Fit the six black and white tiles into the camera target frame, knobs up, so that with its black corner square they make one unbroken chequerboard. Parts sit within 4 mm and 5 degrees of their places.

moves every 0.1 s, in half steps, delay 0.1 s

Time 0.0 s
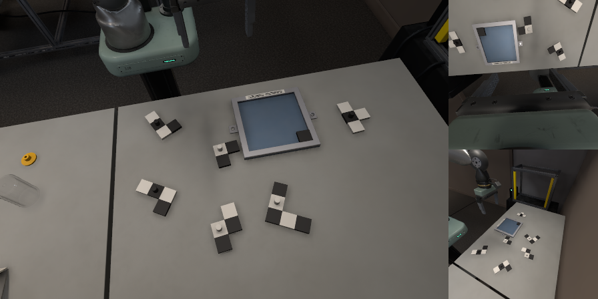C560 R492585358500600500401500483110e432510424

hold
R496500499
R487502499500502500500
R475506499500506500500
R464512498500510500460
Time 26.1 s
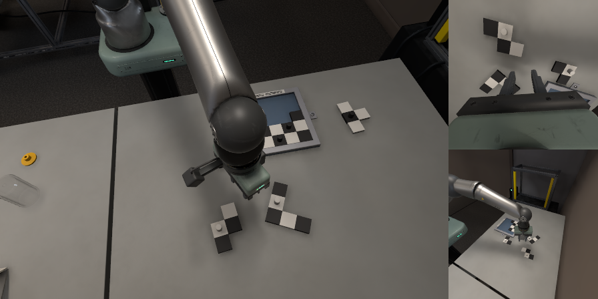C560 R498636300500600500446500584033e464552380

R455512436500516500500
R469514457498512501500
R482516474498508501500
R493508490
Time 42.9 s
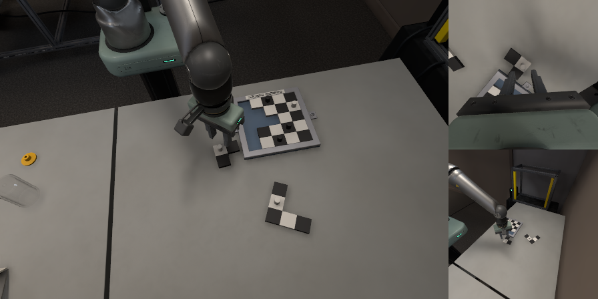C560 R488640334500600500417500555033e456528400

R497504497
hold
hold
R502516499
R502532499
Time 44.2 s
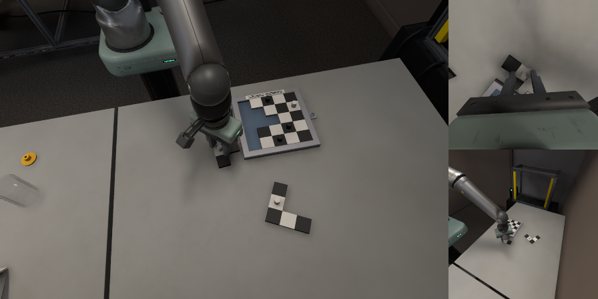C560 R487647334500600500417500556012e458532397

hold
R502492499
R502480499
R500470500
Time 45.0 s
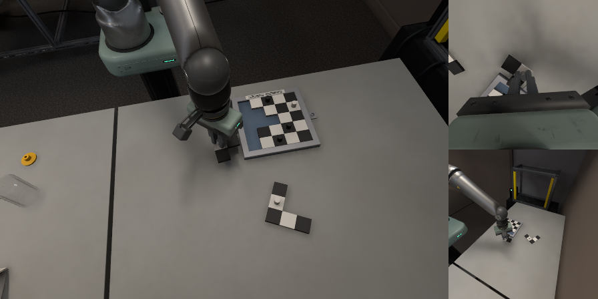C560 R488640334500600500417500555011e456529400

hold
R503492503500492500500
R507484510500482500500
R512482520500470500500
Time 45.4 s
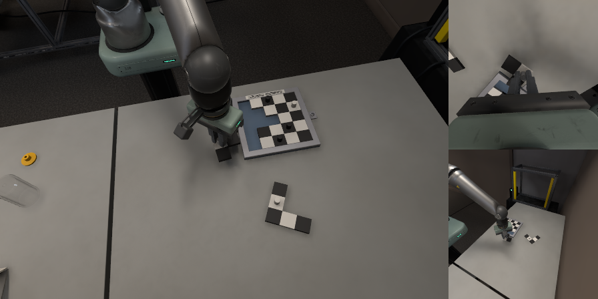C560 R488639334500600500414500552011e456528400

R518486528500458500500
R522490533500446500500
R527492536500438500500
R527496538500436500500
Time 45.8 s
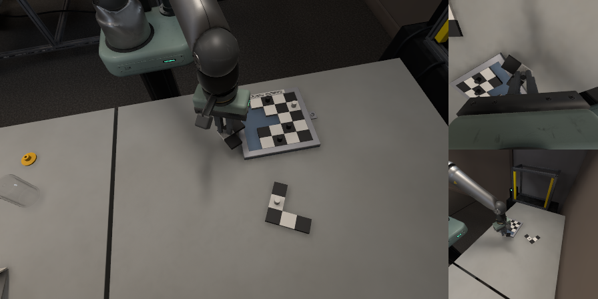C560 R492636341500600500402500518011e454525403

R528500540500436500500
R526498540500436500500
R526500540502434499500
R528502540502434499500
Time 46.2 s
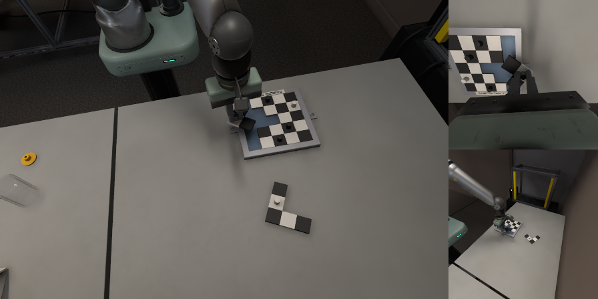C560 R499635349500600500405500468011e452523405

R527502538500438500500
R522502533500446500500
R518506526500458500500
R511514516500472500500
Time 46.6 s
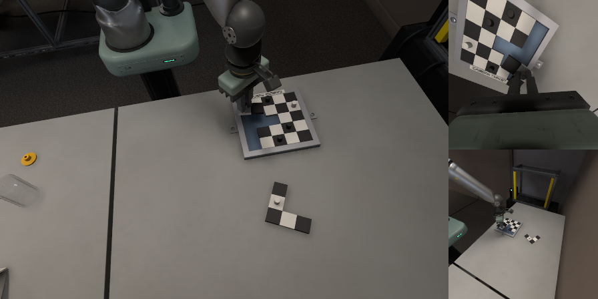C560 R504636358500600500431500428011e451523406

R507518510500482500500
R504524505
R501526502
R500516500
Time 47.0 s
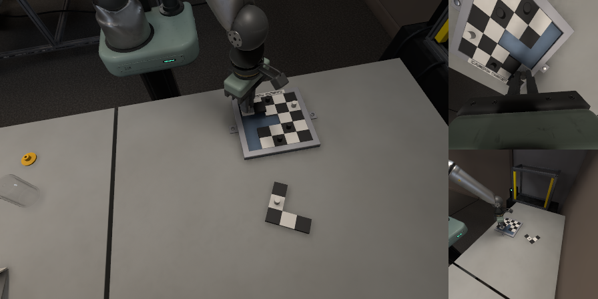C560 R505641359500600500437500422011e453525405

hold
hold
hold
R499504498
R498508499500498500500
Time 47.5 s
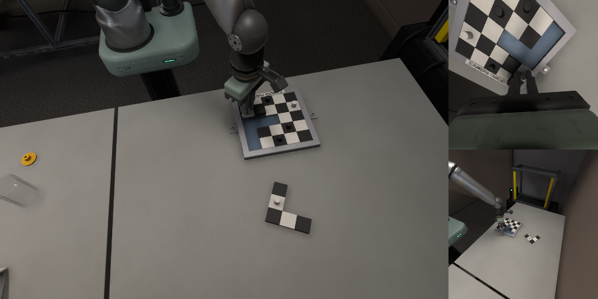C560 R505642359500600500437500423011e453525404

R498512499
R500512500
R500510500e509504504
R501510502
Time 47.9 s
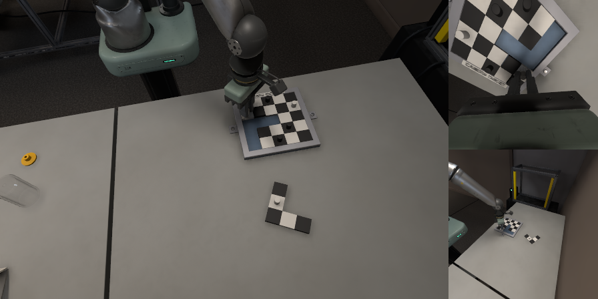C560 R505644359500600500437500422011e454526403

R499508504
hold
R499500502
hold
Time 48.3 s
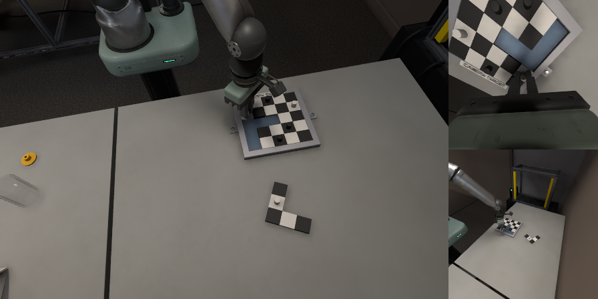C560 R505646359500600500437500422011e455526404

hold
R501492498502500501500
R503484497505500505500
hold
hold
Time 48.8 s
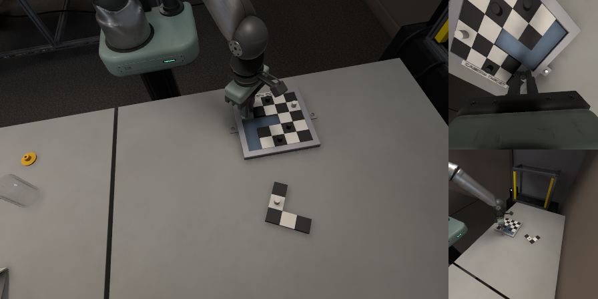C560 R505644359498600502437500422011e455526404

R499500498
hold
hold
R500498500
